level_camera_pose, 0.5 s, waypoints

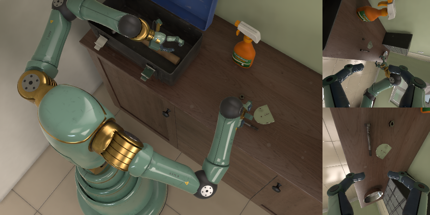R 203 1195 421, 39 91 17, 45 -35 82, 32, tips 0 -22 85, 0 21 85. L -14 1048 598, 81 58 -12, 57 -82 -9, 35, tips 0 23 85, 0 -23 85. Camera 1337, -6 93 36, 100 6 0
R551799355539591517545465582032t500500500i500500500 L497762400581558488557418491035t500500500i500500500

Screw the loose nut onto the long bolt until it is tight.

R548812368515598512536484592032t500499500
